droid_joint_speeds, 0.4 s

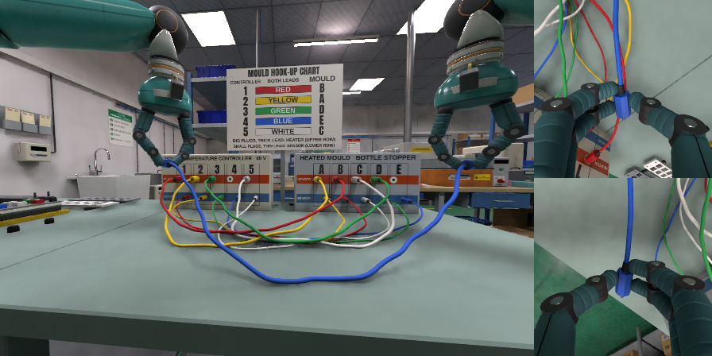R joints 111 85 -59 102 99 -104 -1, 512 -321 141, 5 -6 -100, 70 72 -1, 10, tips 0 -13 145, 12 13 147, -12 15 147. L joints 118 72 -64 100 99 -104 8, 527 229 145, 6 7 -100, -67 75 1, 10, tips 0 14 145, 12 -13 146, -12 -14 147. Torso joints 355. Base. Camera 182 6 125, 100 6 -5, 6 -100 0

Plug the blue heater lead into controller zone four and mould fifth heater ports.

[0.04, -0.16, 0.03, -0.28, -0.11, -0.03, -0.85, 1.00, 0.000, 0.000, 0.000, 0.000, 0.000, 0.000, 0.000, 0.000, 0.000, 0.11, -0.28, -0.04, -0.30, -0.08, 0.00, -0.74, 1.00, 0.000, 0.000, 0.000, 0.000, 0.000, 0.000, 0.000, 0.000, 0.000, -0.010, 0.000, 0.000, 0.000]
